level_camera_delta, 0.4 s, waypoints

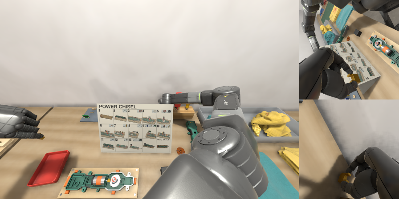R 114 613 610, 26 96 10, -35 0 94, 8, tips 15 30 124, 16 63 125, 7 43 73, -10 40 64, -21 39 58. L -372 298 177, 2 94 33, -99 -4 16, 7, tips 16 -31 124, 16 -63 125, 7 -45 63, -10 -43 56, -22 -41 51. Base. Head -43 40. Camera 640, 0 64 76, 100 0 0

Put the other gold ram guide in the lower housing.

R500496500500500500492t501514496i501488496m500500496r500500496l501501496 L500500500500500500493t501489497i502512496m500500500r500500500l501500500 B500500499
